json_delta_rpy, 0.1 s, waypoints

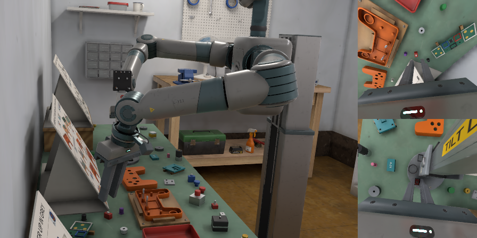R 556 27 38, -7 29 -96, 98 22 0, 18. L 574 560 72, 23 -19 -95, 63 77 0, 24. Base. Camera 478 1505 503, -8 -97 -22, -100 7 6

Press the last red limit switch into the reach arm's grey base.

{"right": {"position": {"x": 0.1, "y": 0.0, "z": -0.2}, "rotation": {"roll": -0.3, "pitch": -0.3, "yaw": 0.5}}, "left": {"position": {"x": -0.3, "y": 0.1, "z": 0.3}}, "base": {"forward": 0.6, "left": -0.5, "turn_left": -0.1}}
